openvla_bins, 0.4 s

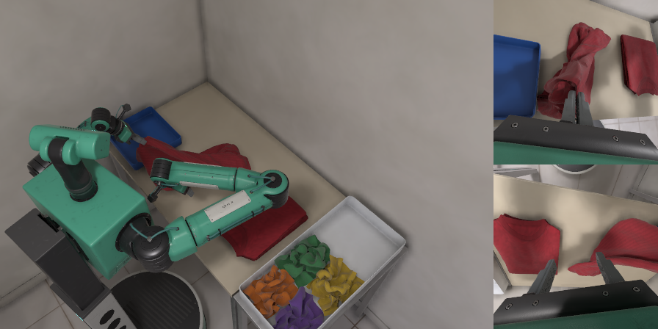R -244 94 1540, 17 34 92, -87 -39 31, 70. L -439 -99 1717, 59 36 72, 51 53 -68, 3. Base. Camera 1543, 0 -61 -79

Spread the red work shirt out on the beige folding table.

133 130 126 128 128 128 161 133 131 124 132 125 138 1 128 128 128
